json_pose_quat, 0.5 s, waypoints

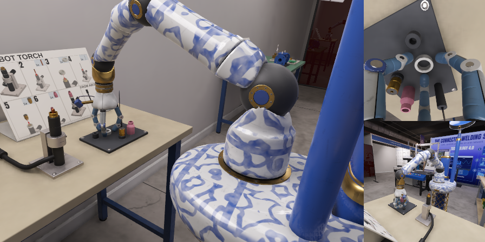R 617 -132 26, 0 -1 -100, 52 -85 1, 43, tips 0 -30 147, 26 15 146, -25 15 146. Camera -16 543 450, 40 -83 -38, -88 -46 7
{"arm": {"position": [0.617, -0.132, 0.026], "rotation": [0.006, 0.962, 0.272, 0.001], "gripper": 0.043, "thumb": [0.000, -0.030, 0.147], "index": [0.026, 0.015, 0.146], "middle": [-0.025, 0.015, 0.146]}}

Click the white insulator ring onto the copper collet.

{"arm": {"position": [0.616, -0.132, 0.026], "gripper": 0.034, "thumb": [0.000, -0.025, 0.147], "index": [0.022, 0.013, 0.146], "middle": [-0.022, 0.013, 0.146]}}
